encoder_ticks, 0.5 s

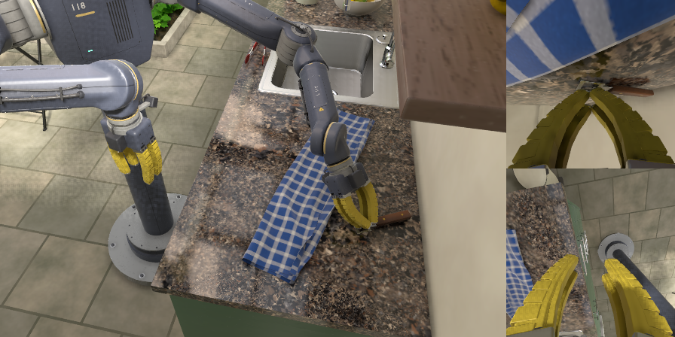R joints 106 32 -104 107 -107 97 -75, 553 -132 183, -1 0 -100, -89 -46 0, 43. L joints 74 30 -86 61 60 -50 -118, 901 285 23, 72 0 -69, 0 100 0, 0. Camera 1191 -277 837, -55 40 -73, 59 81 0
3258,2413,862,3261,828,3154,1192,43,2890,2390,1067,2739,2726,1482,704,0

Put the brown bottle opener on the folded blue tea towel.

3259,2412,862,3261,828,3155,1191,42,2874,2473,1070,2862,2701,1455,757,0
